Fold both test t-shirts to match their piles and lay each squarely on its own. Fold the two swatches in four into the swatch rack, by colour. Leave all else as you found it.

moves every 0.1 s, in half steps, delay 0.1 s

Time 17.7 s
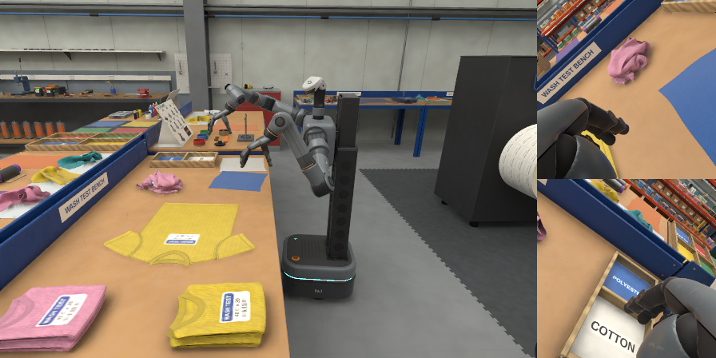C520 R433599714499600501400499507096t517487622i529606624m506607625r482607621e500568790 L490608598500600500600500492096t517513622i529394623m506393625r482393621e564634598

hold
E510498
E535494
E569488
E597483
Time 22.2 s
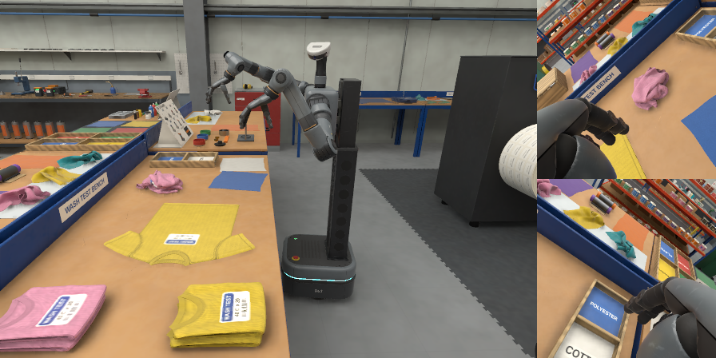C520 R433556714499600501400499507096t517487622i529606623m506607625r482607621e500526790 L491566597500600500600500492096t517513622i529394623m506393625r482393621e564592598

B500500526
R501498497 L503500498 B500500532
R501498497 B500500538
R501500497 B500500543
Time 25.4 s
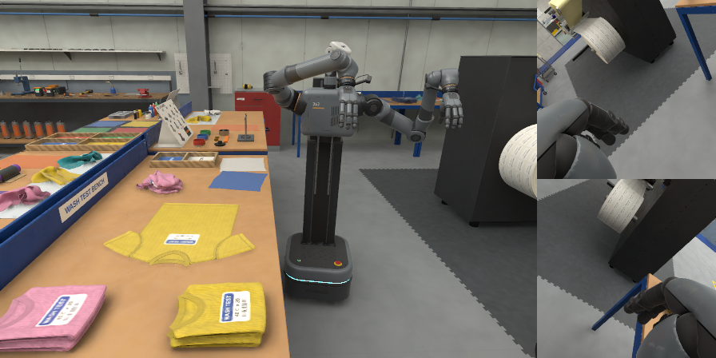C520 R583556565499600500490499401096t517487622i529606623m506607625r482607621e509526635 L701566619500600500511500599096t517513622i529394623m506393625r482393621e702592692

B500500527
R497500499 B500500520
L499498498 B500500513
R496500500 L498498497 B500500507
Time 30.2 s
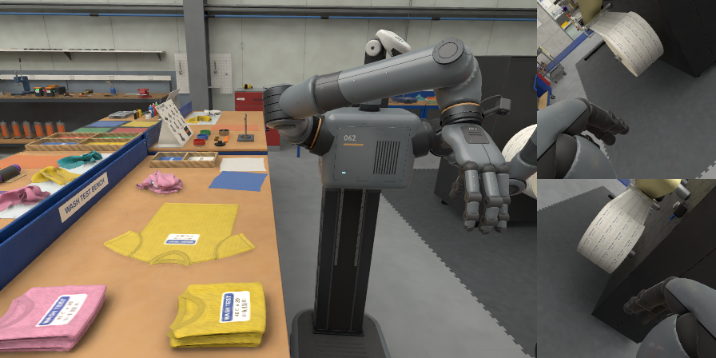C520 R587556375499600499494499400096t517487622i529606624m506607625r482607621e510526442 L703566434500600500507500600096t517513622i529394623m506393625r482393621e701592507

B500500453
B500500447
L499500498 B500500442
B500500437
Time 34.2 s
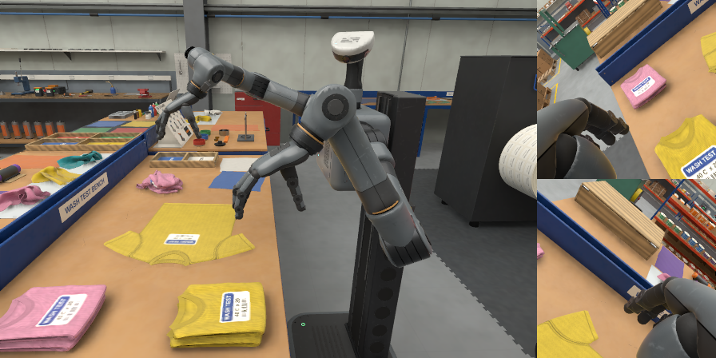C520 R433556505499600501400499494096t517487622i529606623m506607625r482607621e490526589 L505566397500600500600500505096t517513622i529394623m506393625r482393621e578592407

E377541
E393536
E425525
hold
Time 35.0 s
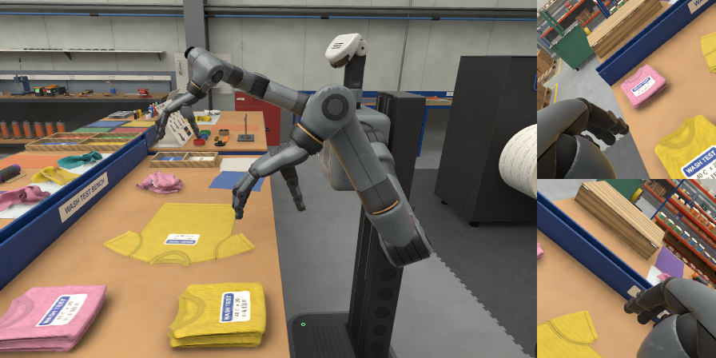C520 R433556505499600501400499494096t517487622i529606624m506607625r482607621e490526589 L505566397500600500600500505096t517513622i529394623m506393625r482393621e578592407

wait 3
R504502495494500498500
R509506484487500496500
R515510473477502493500
R523510461466504487500e496516511
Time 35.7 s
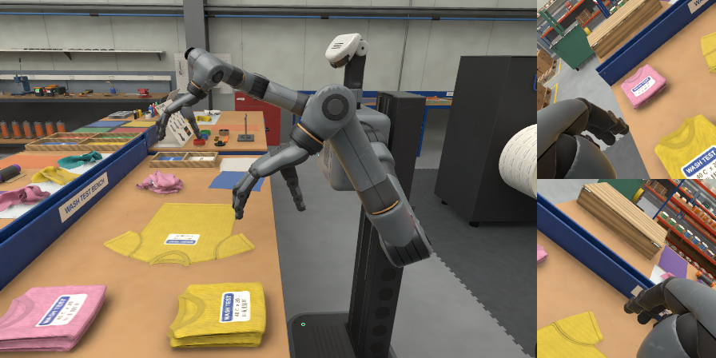C520 R434557503501600496400501494096t517487622i529606624m506607625r482607621e490527589 L505566397500600500600500505096t517513622i529394623m506393625r482393621e578592407

R532508454458506482500e498516518
R541502446447508474500e497524522
R549494440439510467500e496534526
R553482440431514459500e496538530
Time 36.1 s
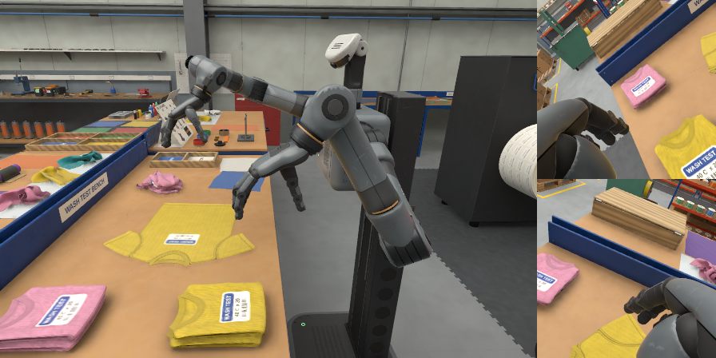C520 R441558492513593466401513497096t517487622i529606623m506607625r482607621e489531592 L505566397500600500600500505096t517513622i529394623m506393625r482393621e578592407

R555464442424518450500e498542533
R555444448416524437500e500548538
R548424463411528425500e503550541
R533406483408530415500e507556544
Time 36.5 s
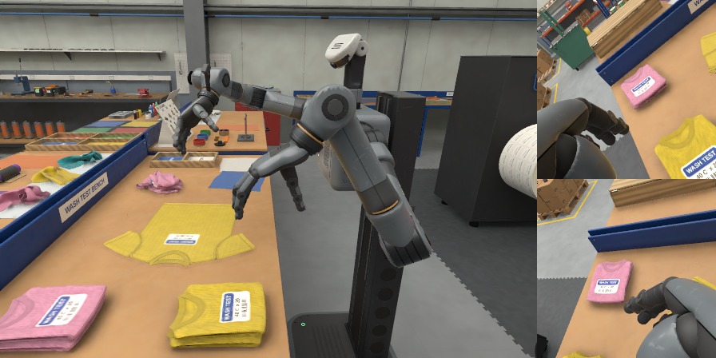C520 R453550478532552421411546494096t517487622i529606623m506607625r482607621e489539599 L505566397500600500600500505096t517513622i529394623m506393625r482393621e578592407

R512394508409530405500e510556545
R489392532408530394500e514556547
R464398558408530388500e520562547
R443416584408528382500e523564545
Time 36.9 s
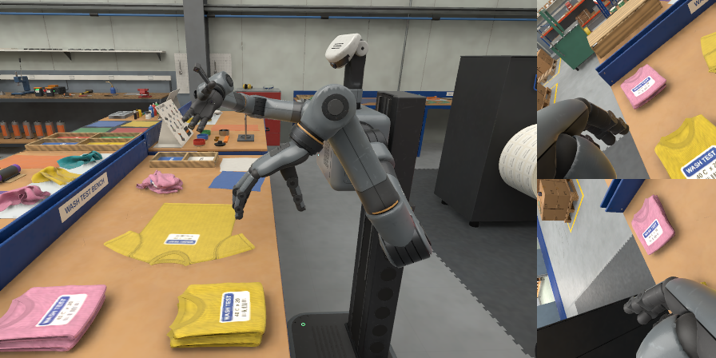C520 R456525478518469406455582465096t517487622i529606623m506607625r482607621e491550608 L505566397500600500600500505096t517513622i529394623m506393625r482393621e578592407

R423440605408526377500e529560547
R410472622408526375500
R405510631409526373500
R408546634408526375500
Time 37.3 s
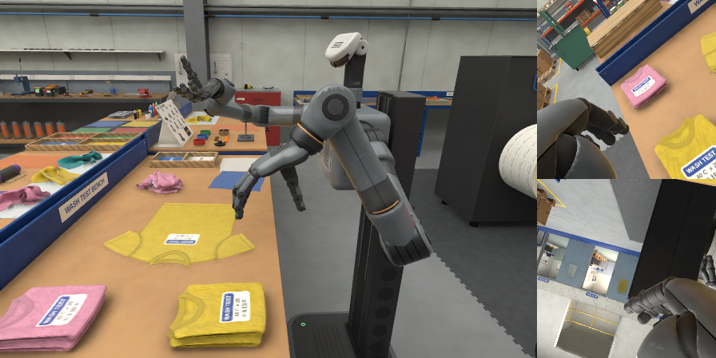C520 R438511501449432448511555417096t517487622i529606623m506607625r482607621e497561619 L505566397500600500600500505096t517513622i529394623m506393625r482393621e578592407

R419580631409528378500
R435608628410530382500e542540539
R457630619415534388500e543534537
R479644609421540394500e544532533
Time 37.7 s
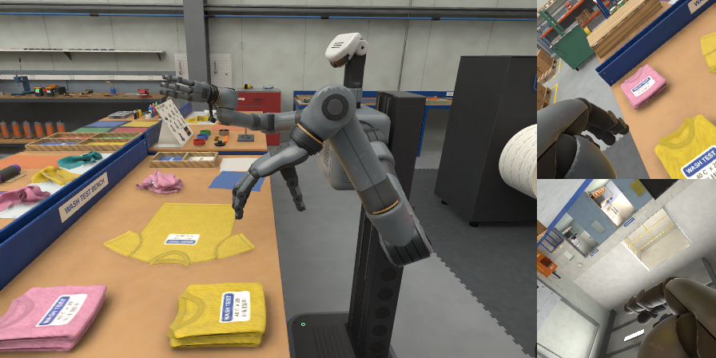C520 R419528530401488495508477403096t517487622i529606623m506607625r482607621e505571628 L505566397500600500600500505096t517513622i529394623m506393625r482393621e578592407

R502650595427544400500e543526531
R525648584436546407500e541520528
R543642573444548414500e541516528
R557630563453548424500e537510523
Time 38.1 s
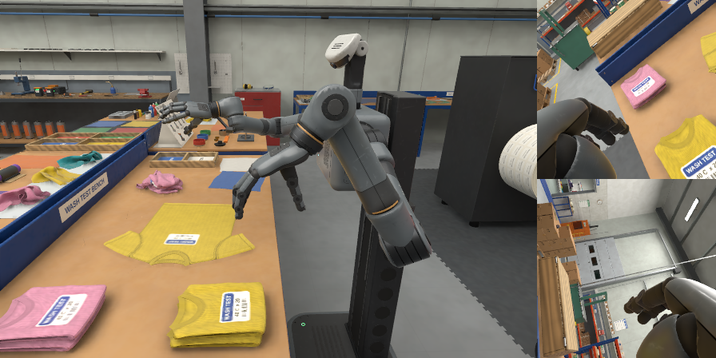C520 R420562552421561510449445434096t517487622i529606623m506607625r482607621e515577635 L505566397500600500600500505096t517513622i529394623m506393625r482393621e578592407

R564616555464546431500e535508522
R569600548471544440500e532506519
R569586539479540447500e527504515
R565572534485536455500e522504511
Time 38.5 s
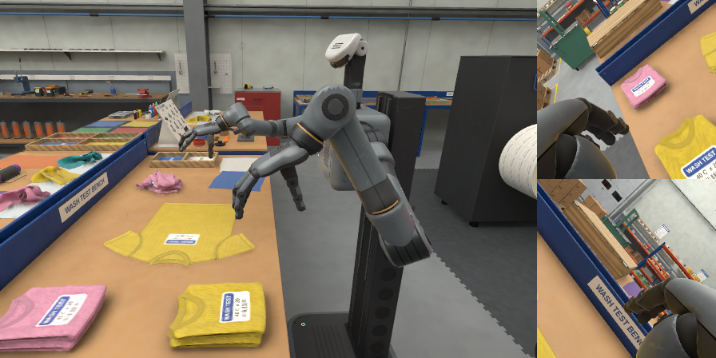C520 R434589564465593505409467473096t517487622i529606623m506607625r482607621e523579640 L505566397500600500600500505096t517513622i529394623m506393625r482393621e578592407

R558556529491532463500e518502510
R548542522495524471500e513500506
R535528516497518478500e509500505
R522518509498512487500
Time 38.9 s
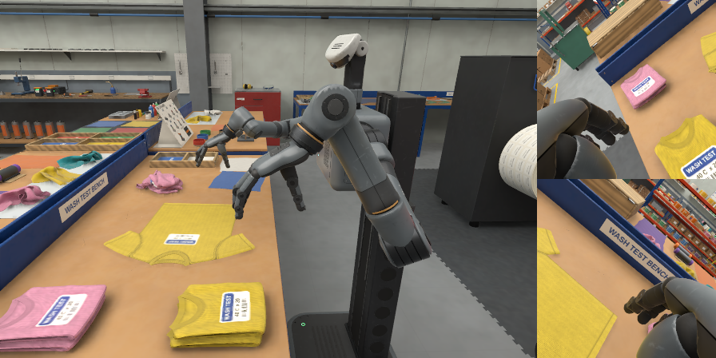C520 R448602570493600502400493497096t517487622i529606623m506607625r482607621e528580642 L505566397500600500600500505096t517513622i529394623m506393625r482393621e578592407

R511508506
hold
R500500500501500498500
hold
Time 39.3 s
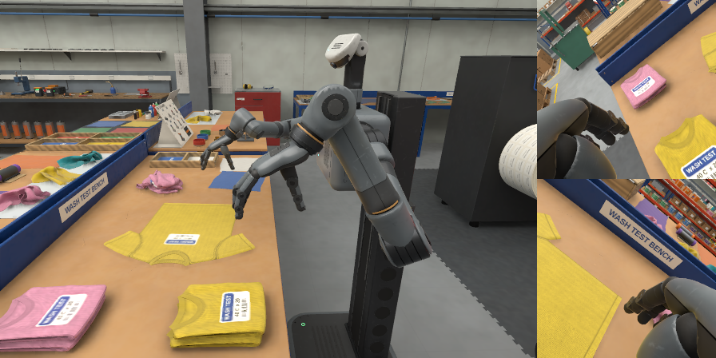C520 R451604571499600501400499503096t517487622i529606623m506607625r482607621e529580643 L505566397500600500600500505096t517513622i529394623m506393625r482393621e578592407

Rm500499500 Lr500501500
Rt500501500i500499500r500499500 L492500512t500499500i500501500m500501500e507494498
L481502534e519484494
Rt500502500i500499500m500498500r500497500 L464508558500502500500t500498501i500501501r500502500e531468489
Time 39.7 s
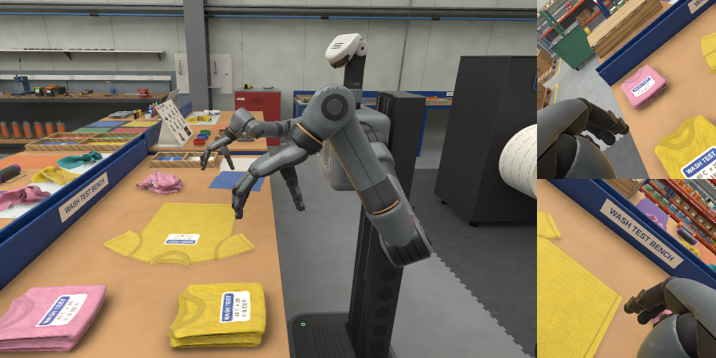C520 R451604571500600501400500503096t517488622i529605624m506606625r482607621e528580642 L504566398500600500600500505096t517512622i529395624m506393625r482394621e578591407

R500502500t500504501i500498501m500495500r500496500 L450514576t500497501i500502501m500505500r500504500e537448483
R500506500t500503501i500497501m500496500 L442520586500502500500t500497501i500504501e525444481
R500508500t500503501i500496501m500499500r500499500 L442524588t500497501i500502501m500501500r500501500
R499506502t500504501m500499500r500497500 L442528582501502503500t500497501i500503500m500503500r500503500
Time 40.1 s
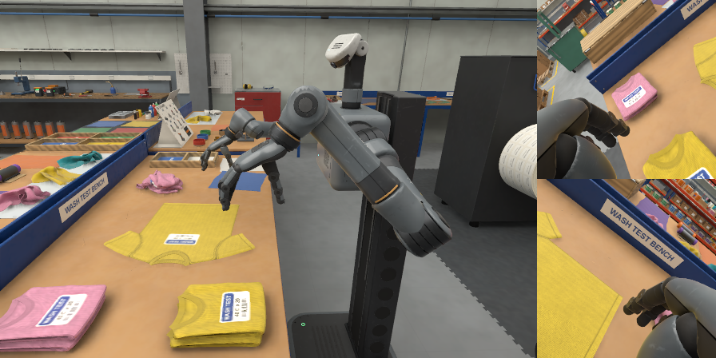C520 R451605571500600501400499503095t517491623i529603624m506602624r482602621e528580642 L495569413500600500600500504095t517509623i529398625m506398625r482398621e584581403

R500508500t500508502i500498501r500495500 L443532578501504503500t500494501i500502500m500501500r500505500
R500510500t500503500i500498500m500497500r500498500 L445534577t500496500i500502500m500502500r500502500
R503512499t500504500i500498500m500499500r500496500 L448536576t500495501i500502501m500502500r500504500
R502512501t500511501i500494501m500497500 L450538574501502503500t500488502i499508502m500505501
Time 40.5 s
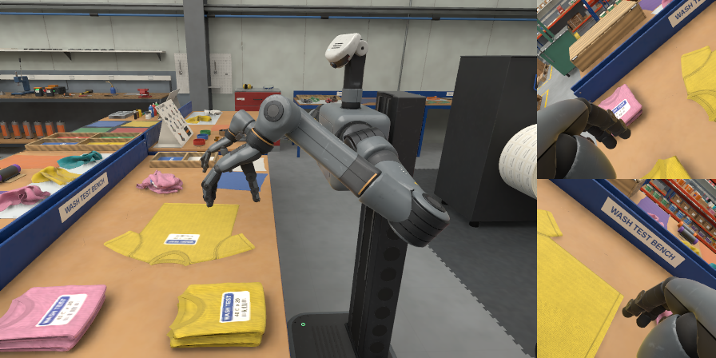C520 R451606571500600501400499503086t517497624i528600625m506601624r483599621e529580642 L482576430500600500600500502087t517504624i528401625m506399625r483401621e578573400

R500512500t499501500i500498500m500495500r500496500 L454540569t500498500i500504500m500505500r500504500e465440491
R498514499t500500499i500497499m500495500r500497500 L455544567501502503500i500501499m500505500r500503500
R498518499t500498499m500495500r500497500 L456548563501504503500i500499498m500504499r500503500
R500518500t500502499i500498499m500495500r500496500 L461544555t500500499i500502499m500504500r500504500
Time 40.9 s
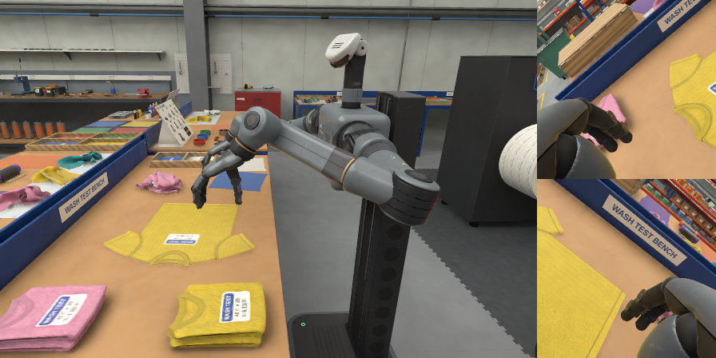C520 R451609571499600501400499503078t517501624i528595625m506596624r483595621e530581642 L472585445500600500600500500077t517499625i528406626m506405625r483405621e570560398

R502516501t500505500i500498500m500498500 L469536543i500504500m500503500e459430510
R502512501t500511501i500493501m500497500 L474530534t500497499e458482505
R503512499t500502500i500495500m500496500r500498500 L472532535501502503500t500493501i500506501m500503500r500503500e445552501
R501516498t500504500i500497500m500498500r500498500 L467544542t499499500i500501500m500502500r500502500
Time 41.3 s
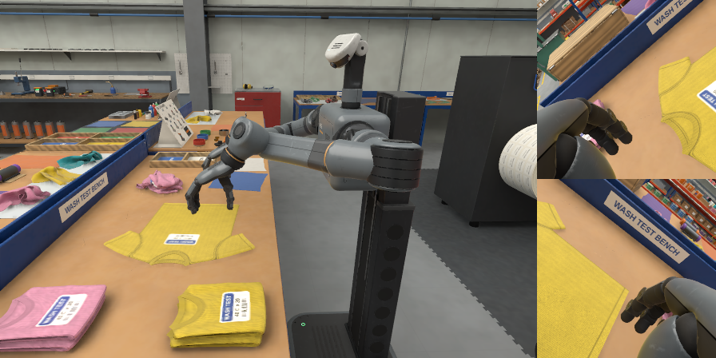C520 R451613572500600501400500503069t517506624i528591625m506592624r483591621e531583642 L466593455500600500600500499073t517498624i528409625m506409625r483409621e561547398

R498522499t500498499m500499500 L466554546500502500500t499496500i500503500m500504500r500504500
R499524502t500501500i500498500m500499500r500497500 L468558546500502500500t500496500i500501500m500501500
R499528502t500509500i499493500m500496500r500495500 L470560547t500501500i500500499m500501500r500501500
R499530502t500501500i500496500m500496500 L472562541499502502500t500497500i500503500m500504500r500503500
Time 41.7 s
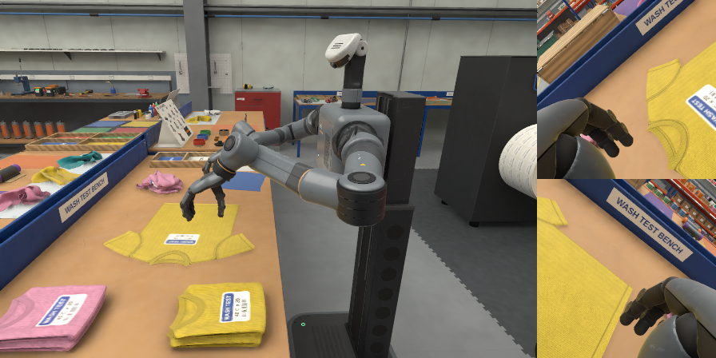C520 R451617571500600501400500503064t517508624i527588625m506589624r484589621e532584642 L458604464501600500600499498065t517493624i527412625m506412625r484413621e548565400

R500536500t500502500i500496500m500495500r500495500 L474568536i500504500m500505500r500505500
R501546498i500499500m500499500 L479578533t500498499i499505500m500505500
R503556499t500508500i500495500m500499500r500496500 L483584532t500497500i500505500m500505500r500505500
R503562499t500502500i500497500m500496500 L484590530t500496500i500505500
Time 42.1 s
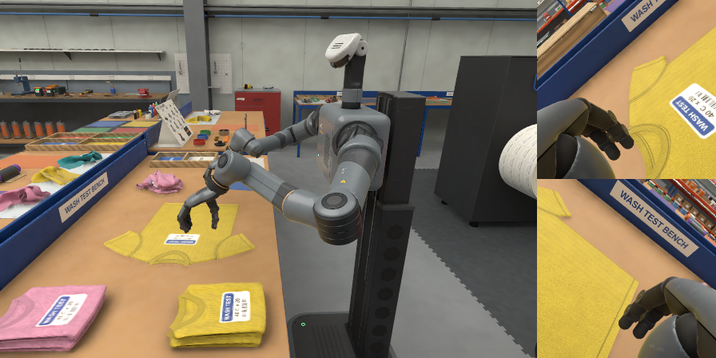C520 R451625571500600501400500503055t517512624i527582625m506585624r484583621e533587641 L453619473500600500600500497058t517491624i527416625m506417625r484417621e539579406

R500558500t500502500i500497500m500495500r500497500 L486584525t500495500i500504500m500504500r500503500
R499544497m500495500 L488566517t500496500
R501530498t500503500i500498500m500501500 L492542510t500496500i500503500e494516511
Rt500500499i500499500m500499500 Lt500491499i499506499m500503499
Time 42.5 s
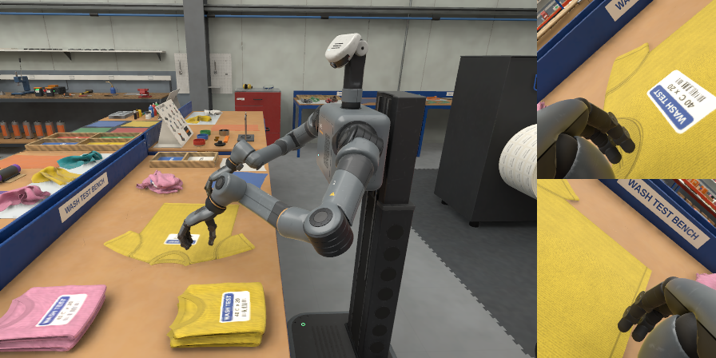C520 R451637571500600501400500502048t517515624i526579625m506580625r485579621e536592640 L449637478500600500600500497049t517487624i526421625m506421625r485421621e537589412

Rt500499500m500498500 L500502500t500499500i500501500m500499500
Li500498500m500499500
Rm500499500 L500500500
R500504500 L501502498t500502500
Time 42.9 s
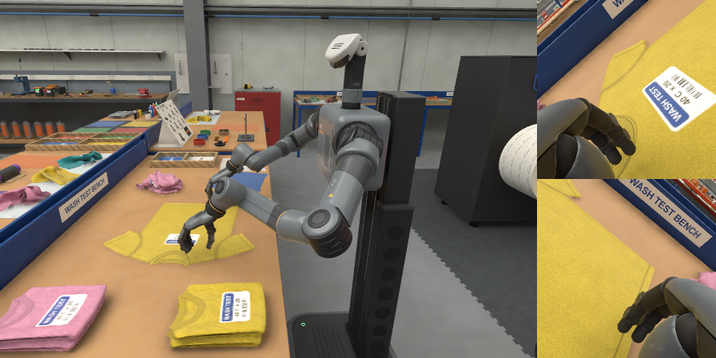C520 R451639571500600501400500503047t517515624i526578625m506579625r485579621e536593639 L449639479500600500600500497044t517483624i526423625m506422624r485421621e536590413

R501510498e499496502 L501508496
R503514497e500498500 L502514494
R501516496 L502516492
R501518496 L503514490
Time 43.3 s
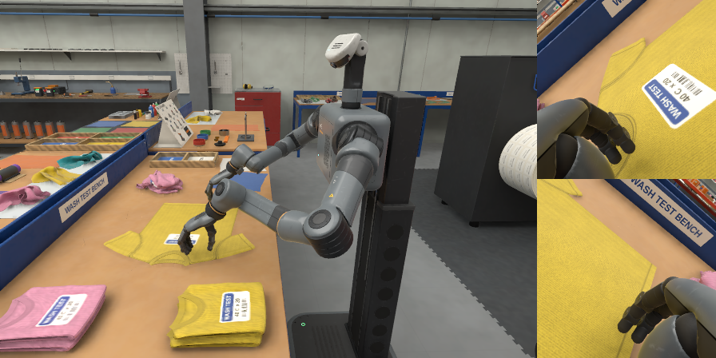C520 R451641571499600501400499503047t517515624i526578625m506578625r485579621e536593639 L449641478500600500600500497047t517485624i526422625m506421624r485421621e537590412

R503516497 L502514492
R503514497 L502512494
hold
hold
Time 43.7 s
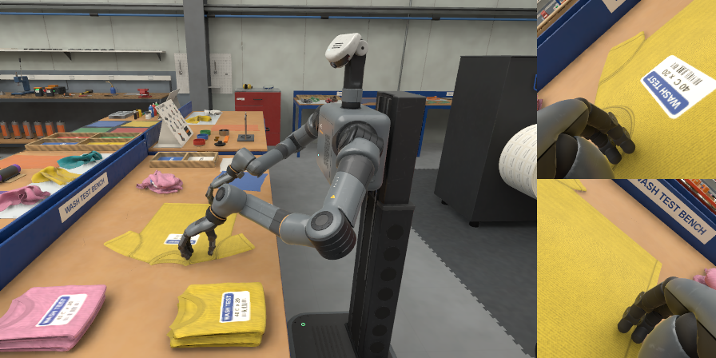C520 R452644570500600501400500503047t517515624i526578625m506578625r485579621e536594638 L450644477500600500600500497047t517485624i526422625m506421624r485421621e539590412

hold
R502502501 L500502500
R502506501 L500504500
hold
hold
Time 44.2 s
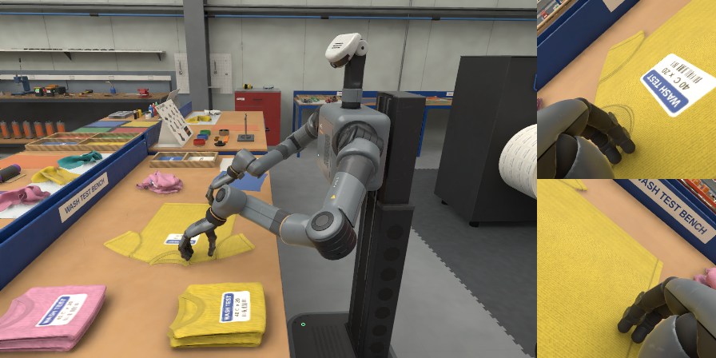C520 R452645570499600501400499503047t517515624i526578625m506578625r485579621e537595638 L450644477500600500600500497047t517485624i526422625m506421624r485421621e539591412

hold
R502504501 L500504500
R502506501
L500504500
L500502500
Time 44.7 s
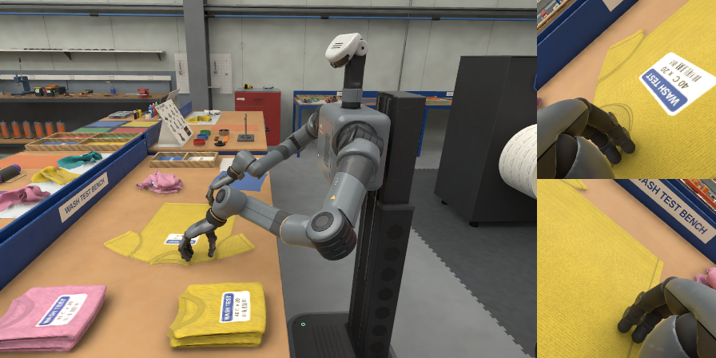C520 R452645570499600501400499503047t517515624i526578625m506579625r485579621e537595638 L450645477500600500600500497047t517485624i526422625m506421624r485421621e539591412

hold
hold
Rt500501500
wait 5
L500502500
L500504500
Ri500500499 Lm500501501
L500504500
hold
R500504500
Rt500503500i500498501m500497500r500497500 Lt500497500i500503500m500503500r500503500
Rt500506500m500499500r501494500 Lt500495499m500502499r501507500
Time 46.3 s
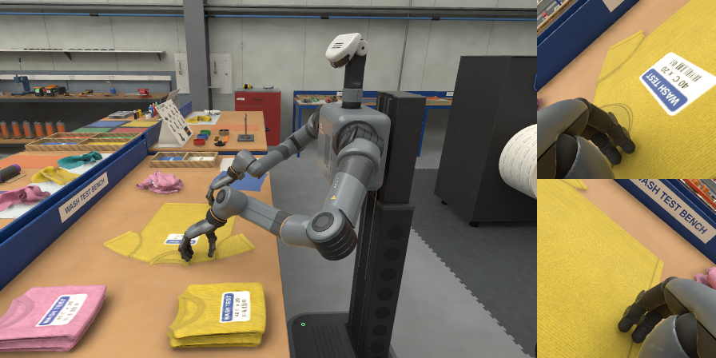C520 R452645570499600501400499503047t517515624i526578624m506579624r485579621e537595638 L450645477499600500600501497046t517485624i526422625m506422625r485421621e539591412

Rt501515498i499493500m500496500 Lt501486498i499507499m500504499
Rt502523495i499487498m500493499r500495500 Lt501480496i499510498m500506498r500505500
Rt502523494i499486497m500491498r500496500 Lt502481496i499511498m500507499r500503500
Rt501513496i499490498m500493498r501494500 Lt501485496i499510498m500507499r500504500
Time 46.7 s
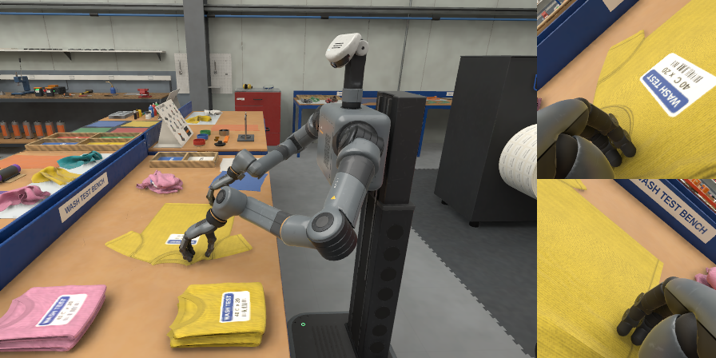C520 R452645570499600501400499503027t518529622i526571624m506574624r485573621e537595638 L450645477499600500600501497028t517472622i526428624m506426624r485428621e539591412

Rt500503500m500495500r501494500 Lt501492498i499507499m500506500r500505500
Rt499497502i500499501r500495500 Lt500497500m500505500r501506500
Rt499498502i500499501m500498501r500496500 Lt500498500i500504500m500504500r500505500
Rt500501500i500497500m500497500r500496500 Lt500498500i500504500m500504500r500504500
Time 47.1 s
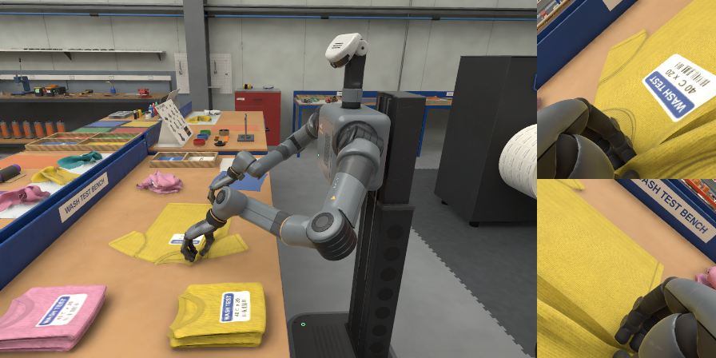C520 R452646570499600501400499503008t518540620i525563623m506566623r486566621e537595638 L450646477500600500600500497006t519459619i525438622m506435623r486434621e539591412

Rt500504499i500496499m500496500r500496500 Lt500495499i500505500m500504500r500504500
Rt501507498i500494499m500496500r500497500 Lt500492498i500506499m500505500
Rt501510497i499493498m500496499r500498500 Lt501489496i499508498m500505499r500503500
Rt502517493i499489496m500493498r500498500 Lt501486494i499511496m500507498r500503500
